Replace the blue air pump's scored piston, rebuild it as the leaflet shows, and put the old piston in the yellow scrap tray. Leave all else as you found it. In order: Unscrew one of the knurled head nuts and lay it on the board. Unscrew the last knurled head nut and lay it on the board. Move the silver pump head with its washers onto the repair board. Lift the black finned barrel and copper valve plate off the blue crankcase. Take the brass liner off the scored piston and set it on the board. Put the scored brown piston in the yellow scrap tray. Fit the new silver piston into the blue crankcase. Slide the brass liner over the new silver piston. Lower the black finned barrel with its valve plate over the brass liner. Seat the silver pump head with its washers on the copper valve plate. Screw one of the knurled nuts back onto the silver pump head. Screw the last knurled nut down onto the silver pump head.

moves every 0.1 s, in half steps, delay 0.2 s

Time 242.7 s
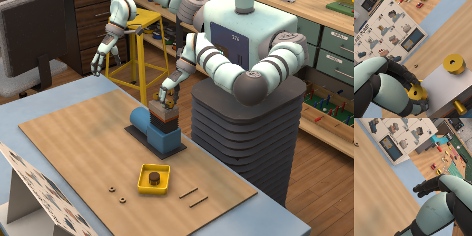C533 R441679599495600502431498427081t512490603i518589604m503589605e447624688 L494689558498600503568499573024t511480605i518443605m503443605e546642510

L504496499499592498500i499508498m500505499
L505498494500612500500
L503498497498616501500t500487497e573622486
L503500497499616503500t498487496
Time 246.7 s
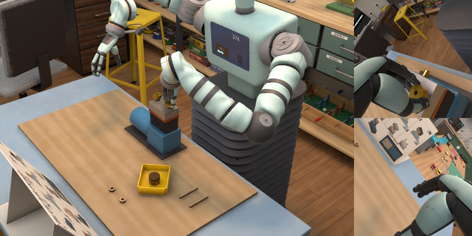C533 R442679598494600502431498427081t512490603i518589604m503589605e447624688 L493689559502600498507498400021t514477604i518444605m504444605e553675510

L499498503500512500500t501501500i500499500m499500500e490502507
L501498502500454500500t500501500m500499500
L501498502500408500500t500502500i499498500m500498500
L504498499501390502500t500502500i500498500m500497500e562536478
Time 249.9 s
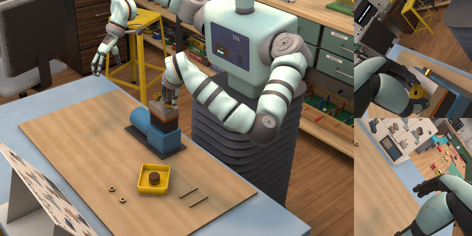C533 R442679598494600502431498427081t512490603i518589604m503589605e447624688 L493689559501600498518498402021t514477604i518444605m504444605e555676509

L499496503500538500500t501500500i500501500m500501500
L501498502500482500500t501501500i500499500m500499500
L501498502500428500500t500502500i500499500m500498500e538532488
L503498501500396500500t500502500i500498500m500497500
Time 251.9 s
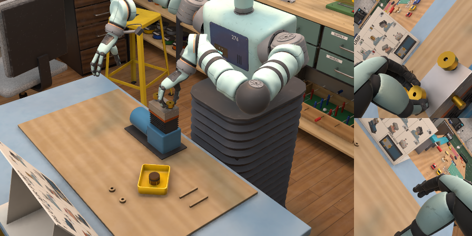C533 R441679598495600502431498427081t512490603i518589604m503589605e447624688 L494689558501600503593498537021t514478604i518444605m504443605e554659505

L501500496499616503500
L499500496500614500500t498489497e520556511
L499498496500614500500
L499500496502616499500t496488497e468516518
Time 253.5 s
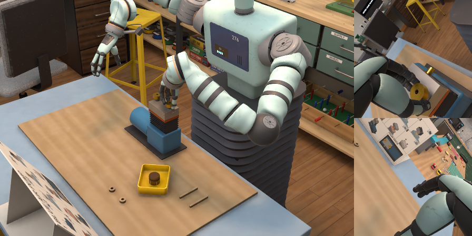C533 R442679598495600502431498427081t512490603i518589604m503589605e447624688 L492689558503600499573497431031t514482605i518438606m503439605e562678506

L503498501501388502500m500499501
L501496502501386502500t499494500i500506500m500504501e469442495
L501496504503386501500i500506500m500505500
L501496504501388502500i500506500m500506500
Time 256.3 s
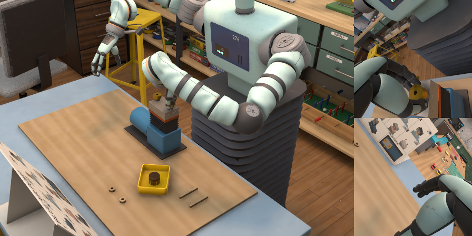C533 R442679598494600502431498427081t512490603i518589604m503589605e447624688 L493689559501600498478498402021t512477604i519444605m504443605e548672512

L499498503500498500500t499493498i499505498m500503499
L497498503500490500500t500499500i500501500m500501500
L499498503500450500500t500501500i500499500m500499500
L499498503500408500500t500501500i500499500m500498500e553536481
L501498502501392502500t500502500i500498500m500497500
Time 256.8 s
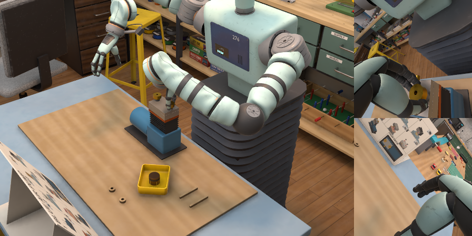C533 R441679598495600502431498427081t512490603i518589604m503589605e447624688 L492690559502600498496498400023t512479604i519442606m504443605e551673510

L504498501503386501500t500502500i500498500m500497500e561522479
L504496501503386501500t501504500i500495500m500496500
L503496503503388501500t501504500i499496500e533488484
L503496503503386501500m500497500
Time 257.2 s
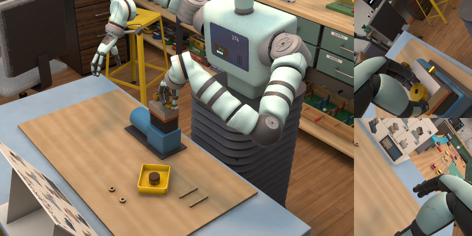C533 R442679598495600502431498427081t512490603i518589604m503589605e447624688 L492690558503600499572497431029t512481604i519440605m504440605e563677506

L501498504501386502500t500497500i499504500m500502500e483454493
L501498504501388502500t500495500i500505500m500504500
L501496504503388501500i500505500
L501496502500386500500t500496500i500506500m500504500
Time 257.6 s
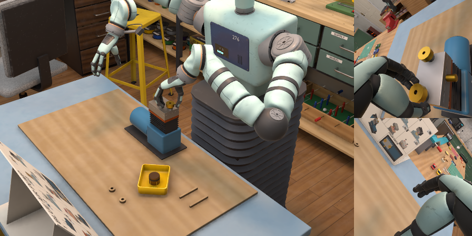C533 R442679598495600502431498427081t512490603i518589604m503589605e447624688 L493690558502600502599498511029t513481604i518440605m504439605e560667504

L501496502500394500500t500501500m500504500
L502494499498432501500i500501499m500502500
L502494499498482501500t501495499i500503499m499500500e485482511
L504496501499544498500t501489498i499506498m500501499
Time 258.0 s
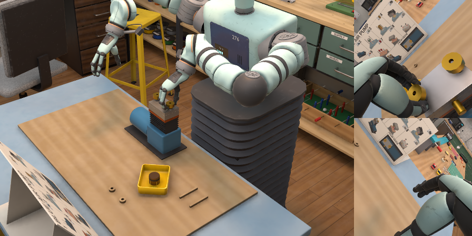C533 R441679599495600502431498427081t512490603i518589604m503589605e447624688 L494690558499600502568499574025t512481604i518444606m504443605e545642510

L506498500501592497500t502486497i499508498m500503499
L505498496500610500500
L505498496499616503500t499489498i500509498m500505499e577620486
L503500497499616503500t497489497
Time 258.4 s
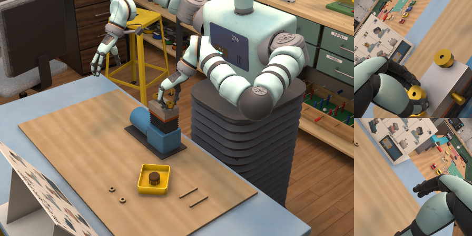C533 R442679598495600502431498427081t512490603i518589604m503589605e447624688 L493690558502600502596498527021t515478604i517445605m503443605e556662505

L501500496501616502500e536564508
L499500496500616500500t496489497
L499500496500616500500e478526517
L499500496502616499500
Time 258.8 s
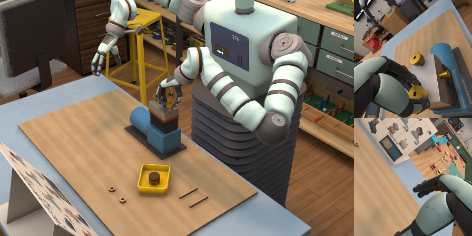C533 R442679599494600502431497427081t512490603i518589604m503589605e447624688 L493690559503600499575497434021t515478604i518446605m503444605e564677505

L497498497502616499500e444490522
L497498499500616500500
L497498499501608502500t497491498i499506498m500502499
L496498499501564502500t499497500i500502500m500501500
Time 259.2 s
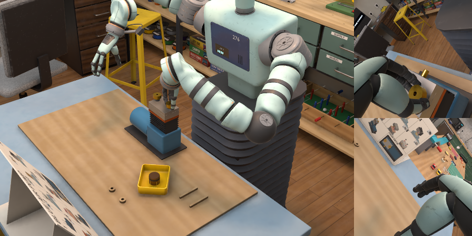C533 R442679598494600502431498427081t512490603i518589604m503589605e447624688 L493690559502600498497498400021t515478604i518445605m503444605e553675510

L496498501500512500500t500501500i500499500m500499500
L498498501500454500500t499502500e523524493
L500498500500408500500t499502500i500499500m500498500
L502498499500390500500t499502500i500499500m500497500e564532478
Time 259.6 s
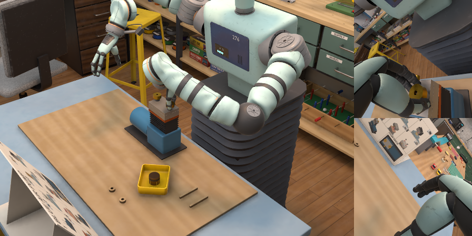C533 R441679598495600502431498427081t512490603i518589604m503589605e447624688 L492690559501600498495498400024t515480605i519442606m503443605e551674511

L504496501501386502500t500505500i500494500m500494500
L504496501501386502500t499504500i499494499e551506482
L503496501501388502500
L503496503501388502500t498501500i499498500e510472486
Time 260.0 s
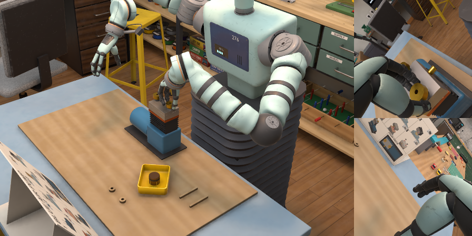C533 R442679598495600502431498427081t512490603i518589604m503589605e447624688 L492690558503600499573497431033t515484605i519438606m503438605e563677506

L503498503501388502500t498496500i500503500m500503500
L501498502503386501500t499494500i500508500m500505500
L501496502503386501500i500505500
L501496504501386502500t500495500i500505500m500505500
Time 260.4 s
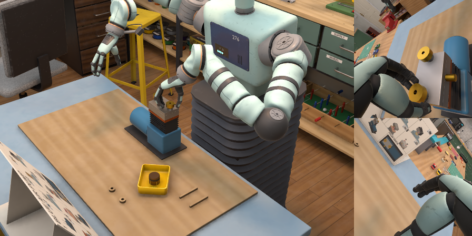C533 R442679598495600502431498427081t512490603i518589604m503589605e447624688 L493690558502600502599498511030t513482605i518439605m503439605e560666504

L501496504498394501500t500500499i500504500m500505500
L502494499498432501500t500495499i500503499m500501500e449414533
L502494499500482500500t501490498i499505499m500501499
L504496501501544497500t502485497i499506498m500502499
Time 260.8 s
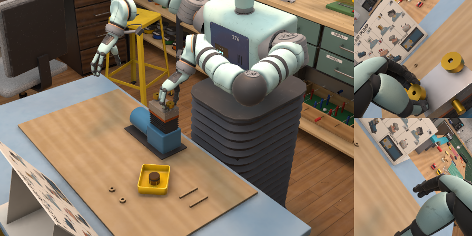C533 R441679599495600502431498427081t512490603i518589604m503589605e447624688 L494690558499600502567499574023t512480604i518444605m503443605e545643510

L506498498499592498500m500503498e568630462
L505498496500610500500t501487496i500508498m501506498
L503498497500614500500t499487496
L501498497499616503500t497488497i500509498e560590498
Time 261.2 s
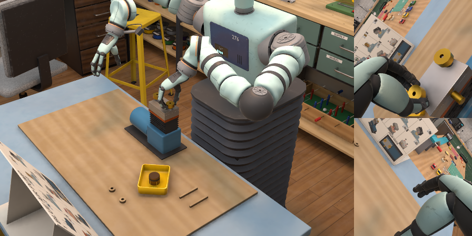C533 R442679598494600502431498427081t512490603i518589604m503589605e447624688 L494690558502600502599497516020t516477604i518444605m503443605e556663505

L501498496501616502500
L499498496501616502500e506544513
L499500496501616502500
L499500496502616499500t496486496m500504499e458508519
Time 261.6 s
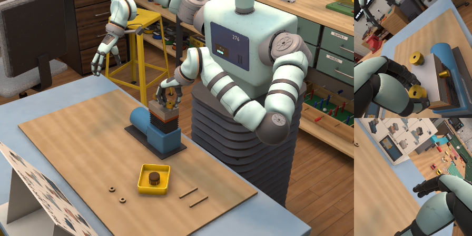C533 R442679599494600502431498427081t512490603i518589604m503589605e447624688 L493690559502600499575498434021t515478605i518445605m504444605e564677505

L497498499502616499500
L497498499500616500500
L498498501500608500500t497490497i499506498m500503499e431464528
L496498501500566500500t499497499i500502499m500501499
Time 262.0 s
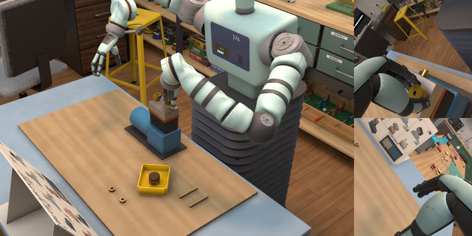C533 R442679598494600502431498427081t512490603i518589604m503589605e447624688 L493690559502600498497498400021t515477605i518444605m504443605e553675509

L496498501500512500500t500501500i500500499m500500499
L499498503500452500500t499502500i500499500m500499500
L501498502500408500500t499502500i500499500m500498500
L502498499501390502500t499502500i500498500m500497500e564534478
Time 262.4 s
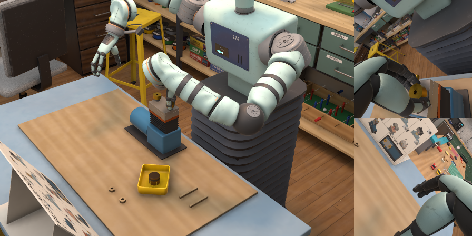C533 R441679598495600502431498427081t512490603i518589604m503589605e447624688 L492690559502600498496498400024t516479605i519442605m504443604e551673511

L504496501501386502500t500505500i500495500m500494500
L505496503503386501500t499505500i499495500m500496500e548506481
L503496501503386501500t498504500m500497501
L501496502501386502500t498501500e508472487
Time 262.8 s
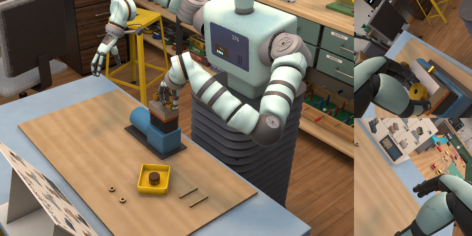C533 R442679598495600502431498427081t512490603i518589604m503589605e447624688 L492690558503600500580497440034t515484605i518437605m504438605e563677506

L501496504501386502500
L503498503501386502500
L503496501501386502500t499496500i500502500m500503500
L501496502501386502500t500494500i500505500m500505500
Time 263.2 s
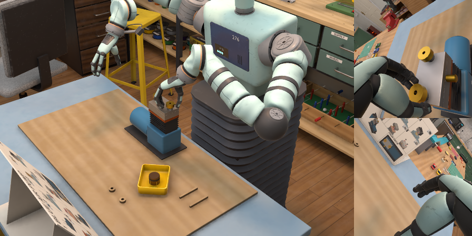C533 R442679598495600502431498427081t512490603i518589604m503589605e447624688 L493690558502600502599498512035t513484605i518437605m504437605e560666504

L501496502500394500500m500505500
L502494499498434501500t500495500i500505500m500505500e448418535
Lt500500499i500504500m500505500
L504496499499496498500t500500499i500504500
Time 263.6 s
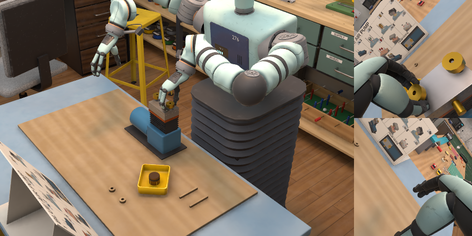C533 R441679599495600502431498427081t512490603i518589604m503589605e447624688 L494690558498600502566500575025t513480605i518442605m504443606e545643510

Lt500495499i500501500m500501499
Lt501489498i500503499m500501499
Lt501484496i500506498m500502498
Lm500503499
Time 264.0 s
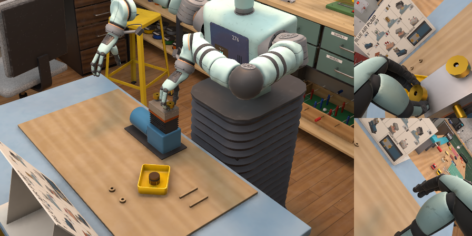C533 R441679598495600502431498427081t512490603i518589604m503589605e447624688 L494690558499600502566499575023t513479604i518444605m504444605e544642511

L502498499500526500500i500507498m500504499
L500498500502574499500t501487497
L502498499502606499500
L503498497501614502500e583632478
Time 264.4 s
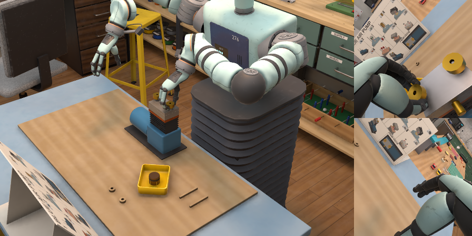C533 R441679599495600502431498427081t512490603i518589604m503589605e447624688 L494690558501600503583498556021t512478604i518444605m503444605e550652507

L502498499499614503500
L500498500499616503500e547576504
L500498500501588502500t499493498i499504499m500502499
L500498500501540502500t499500500i500501500m500499500
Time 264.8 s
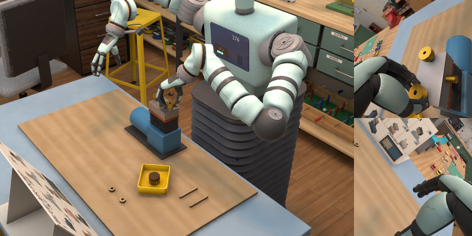C533 R442679598494600502431498427081t512490603i518589604m503589605e447624688 L493690558502600501593498464021t514478604i518444605m503445605e564674504

L500498500501488502500t499501500i500499500
L500498500500446500500t499501500i500498500m500498500
L503498501500422500500t500502500i500497500m500497500e480466496
L503496503503416501500t500502500i500497500m500496500
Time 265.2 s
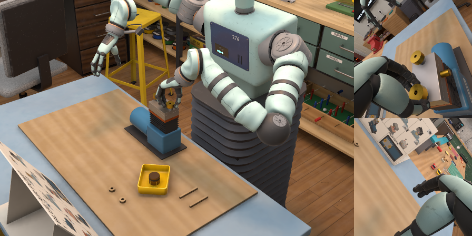C533 R441679598495600502431498427081t512490603i518589604m503589605e447624688 L493690558502600501597498474025t514480605i518442605m503444605e565673504

L501494504503416501500t500505500i500496500m500494500
L501494502500414500500t499504500
L501496502500414500500t499494500i499504500m500505500
L501496502500416500500t499494500i500504500m500505500
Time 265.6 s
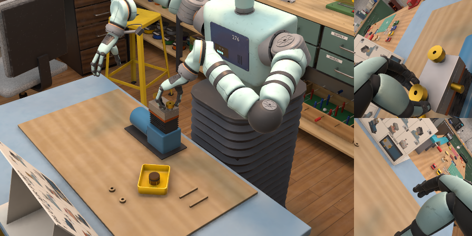C533 R442679598494600502431498427081t512490603i518589604m503589605e447624688 L494690558500600502592499538033t513484605i518438605m503438605e555659505

L503494501500436500500i500504500e451416532
L504494501500468500500t500500499i500504500m500504500
Lt501496499i500501500m500501500
Lt501492498i500503499m500502499
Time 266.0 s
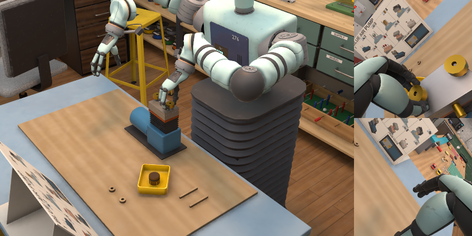C533 R441679599495600502431498427081t512490603i518589604m503589605e447624688 L494690558499600502566499575024t512480604i518443605m503444605e545642511

Lt501487497i499506498m500503498
Lt501486497i499507498
L502496499500502500500t501484496i499508498m500504499
L502496499500516500500t501483495i500509497
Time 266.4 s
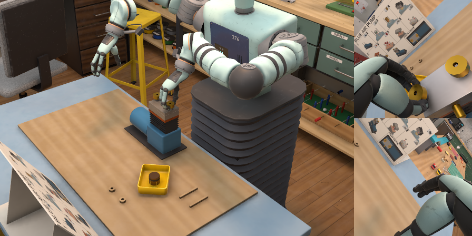C533 R441679598495600502431498427081t512490603i518589604m503589605e447624688 L494690558499600502566499575022t513478604i518444605m503444605e545642511

L502496499500532500500t501482495m501505499e523554480
L502496499500546500500t501482495i500511497m501506498
L502496499500560500500
L502498499500578500500
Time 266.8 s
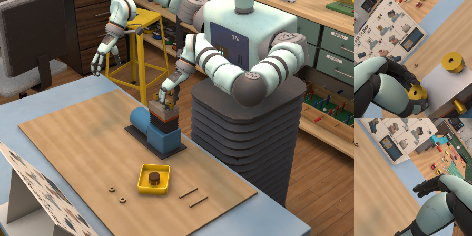C533 R441679598495600502431498427081t512490603i518589604m503589605e447624688 L494690558501600502584498554021t513478604i518444605m504445605e549651507

L502498499501592502500e565604488
L502498499501598502500
L502498499501598502500e543568503
L502498499501598502500
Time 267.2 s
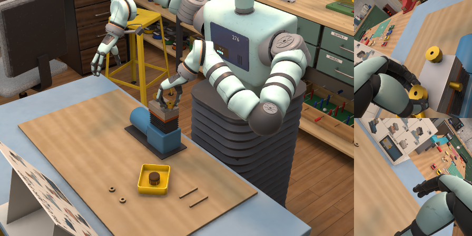C533 R442679598494600502431498427081t512490603i518589604m503589605e447624688 L493690558502600501599498487021t513478604i518444605m504445605e562671504

L500498500500598500500e502536512
L500498500500598500500
L500498500500600500500e466508517
L500498500500600500500t498482494
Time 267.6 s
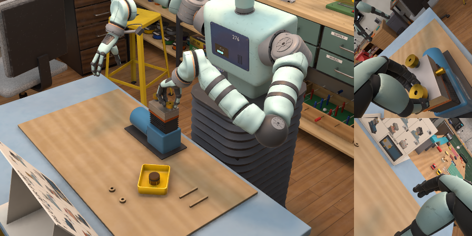C533 R442679598494600502431498427081t512490603i518589604m503589605e447624688 L493690558502600500571498430020t514478604i518444605m504445605e563678506

L501498502500600500500
L501498502500598500500e439472521
L501498502499592498500
L501498502499558498500t495483494i500513496
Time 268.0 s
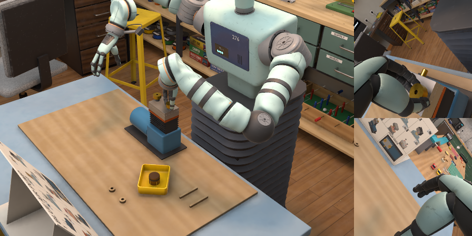C533 R441679598494600502431498427081t512490603i518589604m503589605e447624688 L492690559501600498495498400020t516477604i518443605m503445605e552675510

L503496501500520500500
L504496501500498500500t492483494
L504498501500494500500
hold
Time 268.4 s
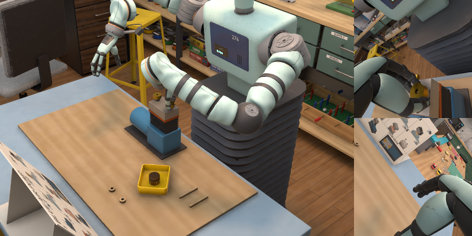C533 R441679598495600502431498427081t512490603i518589604m503589605e447624688 L492690559501600498481499402020t515477604i519443605m503446604e548672512

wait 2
Lt497486496i499510497m500503499
Lt499495499i499504499m500501500
Lt500501500i500499500m500499500
Lt500501500i500499500
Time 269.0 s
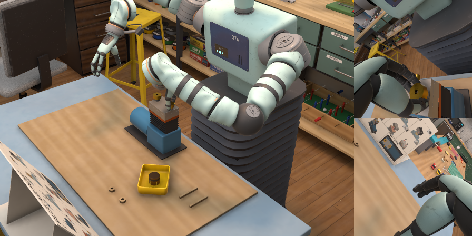C533 R441679598495600502431498427081t512490603i518589604m503589605e447624688 L492690559501600498481498402021t514478604i519443605m503446605e548672512

Lt500501500i500498500m500498500
Lt500502500i500498500m500497500
Lt500505500i500495500m500494500
Lt499507500i500494500m500492500
Lt499505500i499496500
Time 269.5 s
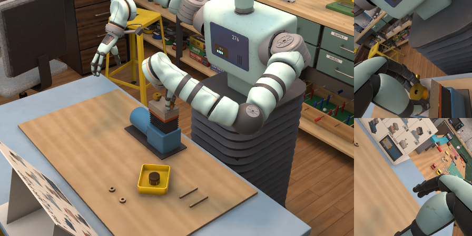C533 R441679598495600502431498427081t512490603i518589604m503589605e447624688 L492690560501600498481498402026t514480604i519440605m503443605e548672512

hold
hold
L502496499
L502494499
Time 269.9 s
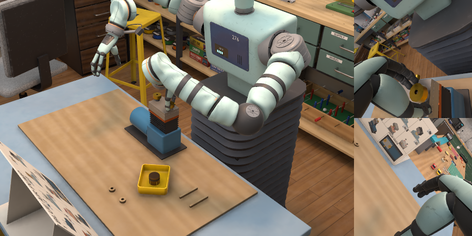C533 R441679598495600502431498427081t512490603i518589604m503589605e447624688 L492690560501600498481498402037t513486604i518436605m503436605e548672512

L502482499
L504468499
L505456496500494500500
L505450490500484500500t500502500i500498500m500498500
